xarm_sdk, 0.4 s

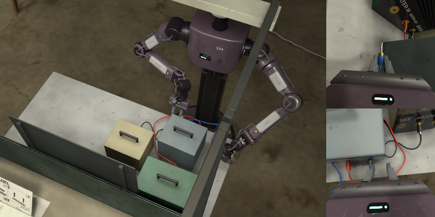R 337 -111 141, 41 -3 -91, -8 -100 -1, 34. L 504 145 65, 37 -61 -70, -1 -76 65, 16. Base. Camera 1442 221 2046, -50 -19 -85, -36 93 0
right.set_servo_cartesian([337.3, -110.7, 141.4, -179.5, -24.2, -5.0])
right.set_gripper_position(260)
left.set_servo_cartesian([503.9, 144.8, 65.2, 137.0, -16.8, 14.1])
left.set_gripper_position(127)
base.move(0.0, 0.0, 0.0)

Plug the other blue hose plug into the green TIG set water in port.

right.set_servo_cartesian([342.2, -179.0, 173.6, -180.0, -23.9, -4.6])
left.set_servo_cartesian([530.2, 136.0, 64.9, 133.6, -16.0, 14.1])
left.set_gripper_position(3)
base.move(0.1, 0.0, 0.0)
